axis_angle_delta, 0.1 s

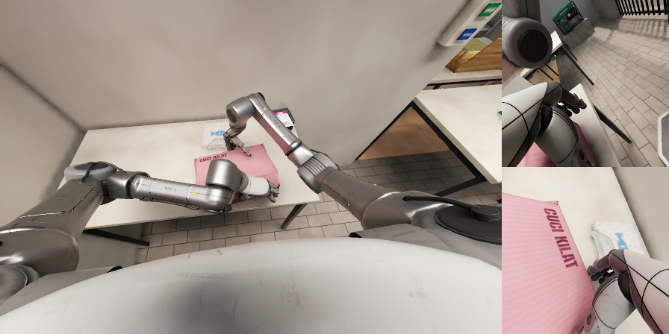R 584 -12 92, -32 -29 -90, 67 60 -44, 104, tips 9 -11 133, 24 111 135, 6 112 135, -11 113 132. L 340 -65 108, 2 0 -100, 2 100 0, 104, tips 9 9 133, 25 -111 135, 7 -112 136, -11 -113 132. Base. Camera 123 -8 723, 51 -7 -86, -13 -99 0

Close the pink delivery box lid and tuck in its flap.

right position: -0.1 -0.1 0.0; rotation: 0.08 0.65 0.76 0.2; gripper: 9.1; thumb: 0.1 0.1 0.0; index: 0.1 -1.0 0.2; middle: 0.0 0.0 0.0; ring: 0.0 0.0 0.0
left position: 0.7 0.2 -0.3; rotation: 0.92 0.02 0.38 0.2; thumb: 0.0 0.3 -0.1; index: 0.0 -0.2 0.0; middle: 0.0 0.0 0.0; ring: 0.0 0.0 -0.1
base: 0.0 0.0 0.0
